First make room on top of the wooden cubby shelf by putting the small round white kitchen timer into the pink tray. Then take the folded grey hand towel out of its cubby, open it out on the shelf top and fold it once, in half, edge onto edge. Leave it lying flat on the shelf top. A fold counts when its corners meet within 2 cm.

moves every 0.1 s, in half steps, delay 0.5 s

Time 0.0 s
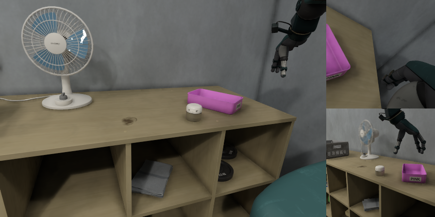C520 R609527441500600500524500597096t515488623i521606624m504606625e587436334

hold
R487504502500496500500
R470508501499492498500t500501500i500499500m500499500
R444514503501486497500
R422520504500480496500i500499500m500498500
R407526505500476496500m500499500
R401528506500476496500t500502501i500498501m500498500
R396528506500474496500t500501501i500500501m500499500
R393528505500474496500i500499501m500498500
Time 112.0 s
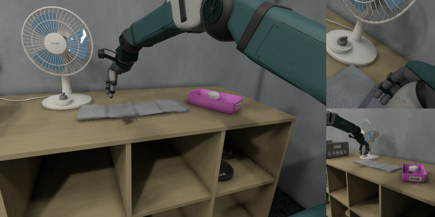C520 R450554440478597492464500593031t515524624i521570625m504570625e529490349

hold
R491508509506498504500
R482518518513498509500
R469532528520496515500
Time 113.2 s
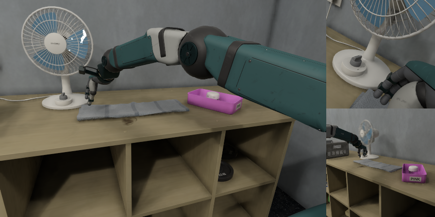C520 R430563444463593506463479591031t515524624i521570625m504570625e521508351

R497496475
R501476484
R503458492500500500500
R504446498
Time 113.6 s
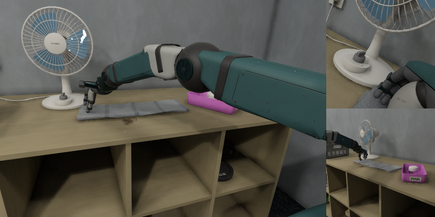C520 R427571446459591511463473589031t515524624i521570625m504570625e520513352

R504450498
R502468499
hold
hold
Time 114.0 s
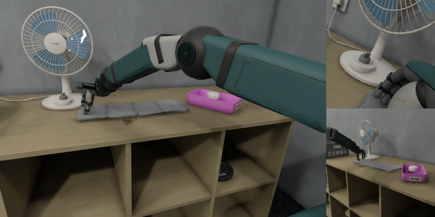C520 R427569441457590510463472589031t515524624i521570625m504570625e520506350

hold
R515486490499500498500t500497500i500502500m500503500
R531474481496502497500t500494500i500506500m500506500
R550454469496502497500t500493500i500507500m500507500
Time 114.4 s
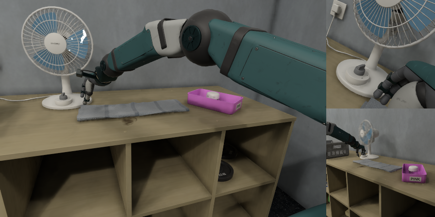C520 R427560441457590510463472589031t515524624i521570625m504570625e521500348

R563450461496502495500
R574444455498500492500t500493500i500507500m500507500
R580446454499498489500i500504500m500505500
R586452456505496487500t501493500i500507500m500507500
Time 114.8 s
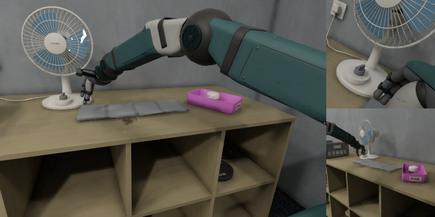C520 R428560440458590510463473589032t515523624i521570625m504570625e522498348

R589458459508494485500m500504500
R592460460510492484500t500493500i500507500m500506500
R592462460509492482500t500495500
R594462461511492481500t500493500i500506500m500507500
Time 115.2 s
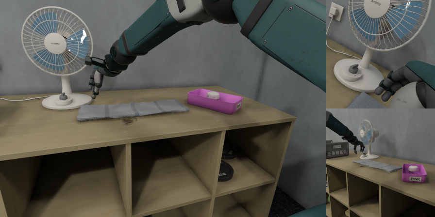C520 R440549433460591509463475590047t515516624i522578626m504578626e529479342

R593462462511492481500
R593462462509494482500t500493500i499506500m500507500
R593462462509494482500
R593462464509494482500t500494500i500506500m500506500
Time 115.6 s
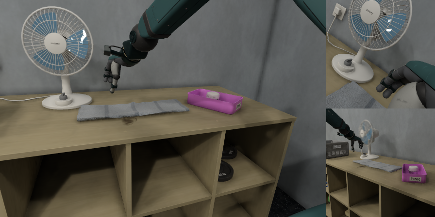C520 R459541424468594513458474587062t515509624i522586626m504585626e541462332

R593462464511494481500t500495501i500505500m500505500
R593462464509496482500t500494500i500506500m500506500
R593462464509496482500t500495499i500505499m500506499
R592464464509496482500t500496499i500504499m500505500
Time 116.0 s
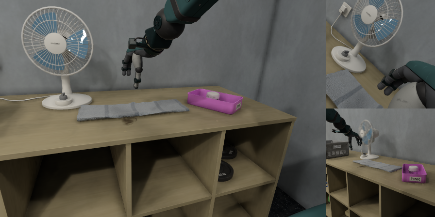C520 R478533416479596519450472582076t515501624i521592626m504593626e553451320

R585466465507498483500t500496499i500503499m500505500
R569472473506498486500
R551480482504498489500
R528490493501500493500
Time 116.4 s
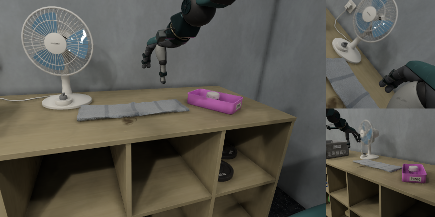C520 R497525408489596526444472578092t515493625i521600626m504600626e565445307

R513496498
hold
hold
hold
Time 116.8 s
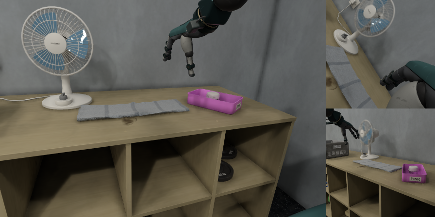C520 R514518401498595532440473575096t515489623i521604625m504606626e574442293

hold
hold
hold
hold
